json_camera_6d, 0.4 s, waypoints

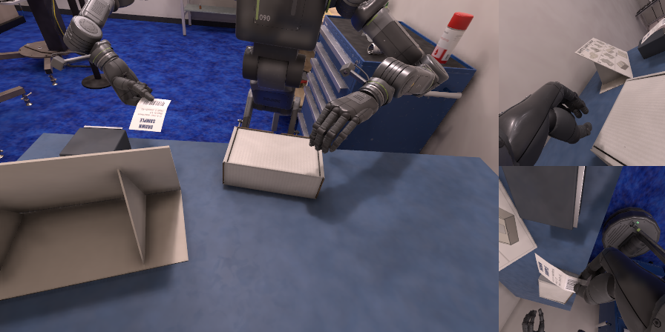R -261 -173 674, 89 40 -22, -10 64 76, 0, tips 15 39 124, 17 51 125, 7 44 67, -10 41 60, -21 40 54. L 156 -52 573, -46 81 36, 66 4 75, 15, tips 15 -30 124, 21 -60 125, 4 -60 125, -13 -60 122, -28 -68 110. Base. Camera 503, 8 -72 -69
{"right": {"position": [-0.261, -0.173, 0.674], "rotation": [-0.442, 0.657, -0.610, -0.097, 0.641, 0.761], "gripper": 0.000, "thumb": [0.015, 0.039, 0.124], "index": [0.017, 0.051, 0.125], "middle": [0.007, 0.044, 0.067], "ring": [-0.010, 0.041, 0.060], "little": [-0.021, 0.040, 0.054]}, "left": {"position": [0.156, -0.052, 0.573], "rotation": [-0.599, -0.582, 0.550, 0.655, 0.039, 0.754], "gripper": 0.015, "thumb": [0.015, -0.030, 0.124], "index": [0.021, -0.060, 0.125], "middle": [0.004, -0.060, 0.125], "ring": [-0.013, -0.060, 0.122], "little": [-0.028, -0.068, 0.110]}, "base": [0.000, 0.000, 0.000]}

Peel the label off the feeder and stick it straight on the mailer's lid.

{"right": {"position": [-0.157, -0.168, 0.663], "rotation": [-0.483, 0.682, -0.549, -0.113, 0.574, 0.811], "gripper": 0.000, "thumb": [0.015, 0.043, 0.123], "index": [0.017, 0.046, 0.124], "middle": [0.007, 0.044, 0.067], "ring": [-0.010, 0.041, 0.059], "little": [-0.021, 0.039, 0.055]}, "left": {"position": [0.155, -0.053, 0.574], "rotation": [-0.599, -0.581, 0.551, 0.656, 0.039, 0.754], "gripper": 0.006, "thumb": [0.015, -0.034, 0.124], "index": [0.021, -0.057, 0.125], "middle": [0.004, -0.057, 0.125], "ring": [-0.013, -0.058, 0.122], "little": [-0.028, -0.060, 0.110]}, "base": [0.000, 0.000, 0.000]}
